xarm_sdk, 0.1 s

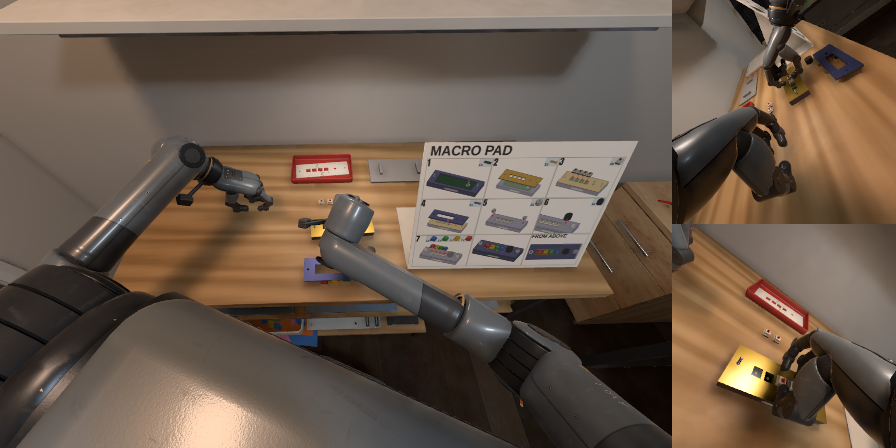R 478 159 23, 2 4 -100, 95 30 3, 9, tips 17 28 108, 26 64 109, 6 44 74, -13 40 66. L 420 383 50, 0 0 -100, -59 81 0, 10, tips 17 -28 107, 26 -65 109, 6 -43 74, -13 -40 66. Head 22 56. Camera 116 27 596, 52 21 -83, 37 -93 0
right.set_servo_cartesian([478.5, 159.0, 23.0, 178.1, -1.7, 107.3])
right.set_gripper_position(79)
right.move_thumb(17.1, 28.4, 107.6)
right.move_index(25.5, 64.2, 109.1)
right.move_middle(5.6, 43.6, 74.5)
right.move_ring(-13.1, 40.3, 66.4)
left.set_servo_cartesian([420.2, 382.9, 49.6, -179.9, 0.0, -143.8])
left.set_gripper_position(89)
left.move_thumb(17.3, -27.7, 107.4)
left.move_index(25.6, -65.2, 109.2)
left.move_middle(5.6, -43.4, 74.3)
left.move_ring(-13.1, -40.3, 66.3)
head.move(21.9, 56.0)

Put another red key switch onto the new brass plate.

right.set_servo_cartesian([478.5, 159.1, 25.1, 178.1, -1.7, 107.3])
right.set_gripper_position(84)
right.move_thumb(17.0, 28.5, 107.5)
right.move_index(25.9, 64.2, 109.0)
right.move_middle(5.6, 43.6, 74.6)
right.move_ring(-13.2, 40.3, 66.5)
left.set_gripper_position(92)
left.move_thumb(17.3, -27.4, 107.5)
left.move_index(25.7, -65.7, 108.3)
left.move_middle(5.6, -43.5, 74.0)
left.move_ring(-13.2, -40.5, 66.0)
